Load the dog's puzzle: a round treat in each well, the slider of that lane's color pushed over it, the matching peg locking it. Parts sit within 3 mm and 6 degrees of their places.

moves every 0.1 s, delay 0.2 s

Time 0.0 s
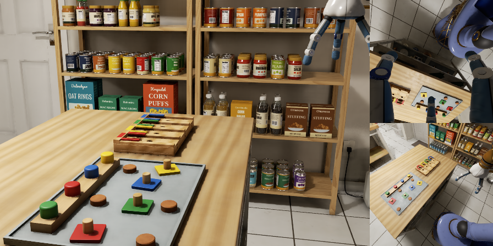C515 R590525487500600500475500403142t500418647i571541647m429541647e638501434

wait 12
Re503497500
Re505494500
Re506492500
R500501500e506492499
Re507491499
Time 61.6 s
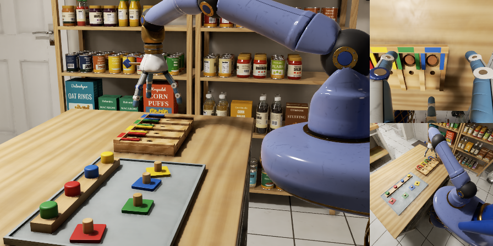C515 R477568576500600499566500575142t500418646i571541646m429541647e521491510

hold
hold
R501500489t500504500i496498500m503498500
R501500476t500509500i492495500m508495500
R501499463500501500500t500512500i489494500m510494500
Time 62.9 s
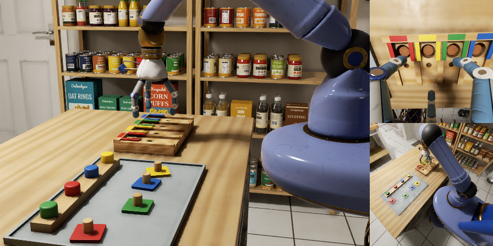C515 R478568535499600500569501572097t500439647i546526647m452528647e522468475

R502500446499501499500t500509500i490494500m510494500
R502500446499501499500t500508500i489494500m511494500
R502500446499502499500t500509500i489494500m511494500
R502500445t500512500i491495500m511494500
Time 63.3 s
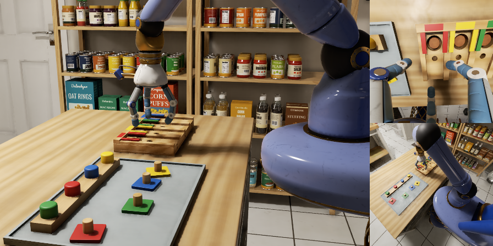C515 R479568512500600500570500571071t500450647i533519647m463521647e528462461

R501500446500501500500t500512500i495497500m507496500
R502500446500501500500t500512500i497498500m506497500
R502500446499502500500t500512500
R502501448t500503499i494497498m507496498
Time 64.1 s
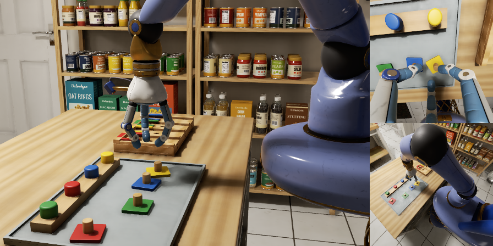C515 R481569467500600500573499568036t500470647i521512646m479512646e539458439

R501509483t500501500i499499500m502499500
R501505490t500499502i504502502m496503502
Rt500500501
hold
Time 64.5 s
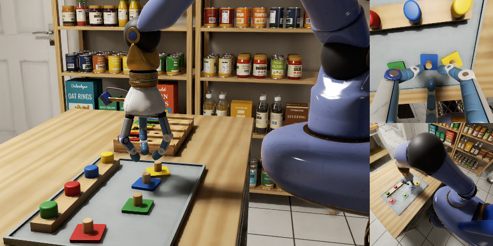C515 R481573457501600500574500567031t500474646i520511646m481511646e540460435

hold
Rm499500500
R500500500
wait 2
R500511500e495507495
R500522499
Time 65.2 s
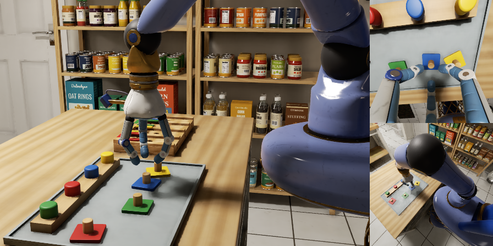C515 R481573457500600500574500567035t500474647i522513647m478513647e540460435

R501525499
R501522500t500504500i497498500m503498500
R501513500t500506500i495497500m505497500
R500505500t500506500i495497500
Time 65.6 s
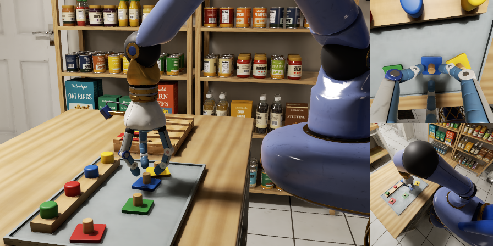C515 R481582457501600500574500567035t500474647i522513647m478513647e535465434

Rt500506500i495497500m505497500
Rt500506500i495497500m505497500
Rt500506500i495497500m505497500
Rt500506500i495497500m505497500
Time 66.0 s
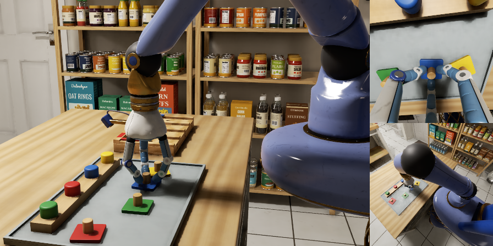C515 R481584457501600500574500567021t500482647i516509647m483510647e534465434

Rt500501499i498499499m501499499
R500499500t500507496i491495495m509495495
R500494500t500513493i483491490m516491490
R500488500t500517491i479488486m521488487
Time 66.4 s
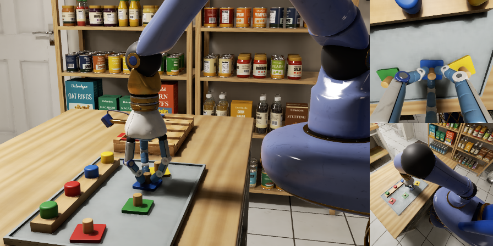C515 R481584457500600500574500567015t500485647i514508648m486508647e534465434

R501480500
R500475501t500515492
R500477500
R500483500m520489487
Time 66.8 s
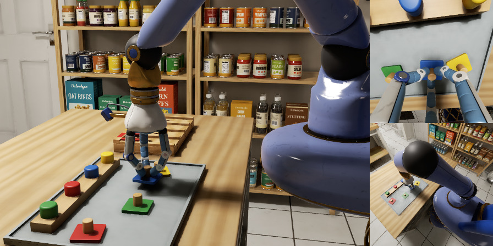C515 R481578457500600499574500567012t500488646i512507646m487507646e538461434

R500491500
R500497500
hold
hold
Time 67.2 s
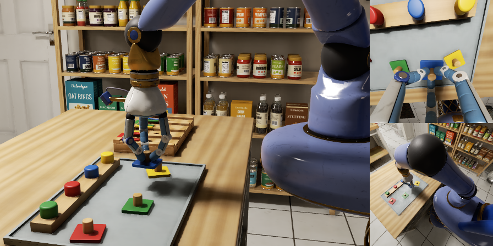C515 R481572457500600500574500567012t500488646i512507646m487507646e541459435

hold
R501494510
R501489522
R503488536499499500500
R504491545498498500500
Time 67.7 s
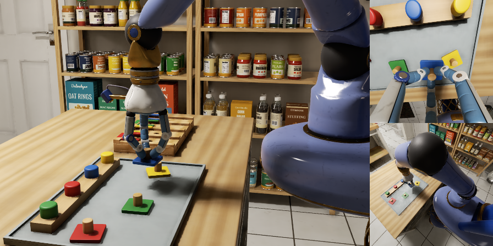C515 R482569461500600500574500567012t500488646i512507646m487507646e541458437

R504494552
R505498555499499501500
R505499556498498501500
R505500557
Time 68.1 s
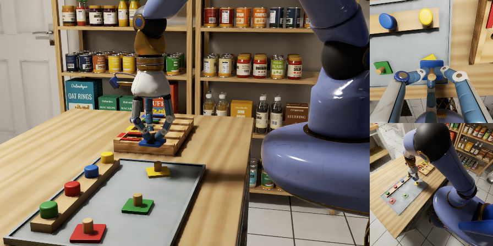C515 R483567482500600497573502569012t500488646i512507646m487507646e538456449

R505500557499499500500
R505500555499498500500
R505499555499498501500
R505500556499498501500e487512532
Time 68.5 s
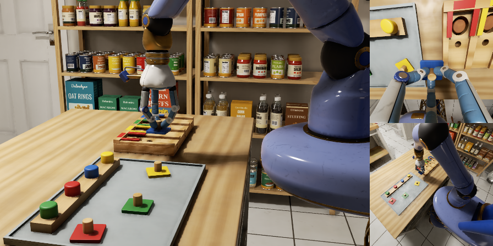C515 R485567506500600494571504571011t500488646i512507646m487507646e532458462

R505500556499499501500e487514533
R505501556498499501500e489515536
R505500556498498501500i479490487m521490488
R505499557
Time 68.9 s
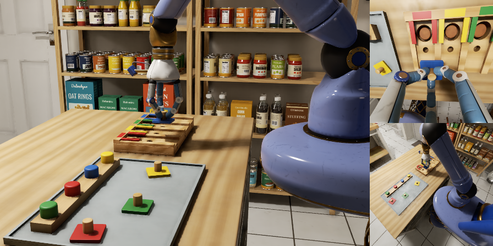C515 R487567530499600491569507572011t500488646i512506646m487507646e526464477

R505500556499498501500
R505501555499498501500
R505502552499499501500
R504504547499499501500
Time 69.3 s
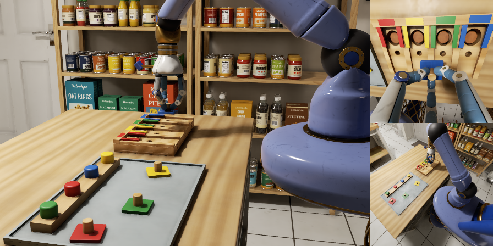C515 R489567555499599489567509574011t500488646i512507646m487508646e524473495

R503507537499499501500
R502510527500499501500
R501513516
R500513509
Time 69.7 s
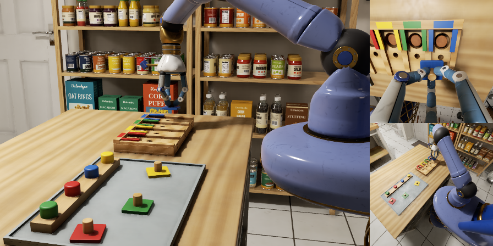C515 R490570571499599487565511575011t500488646i512507646m487508646e525483509

R500509504
hold
hold
hold
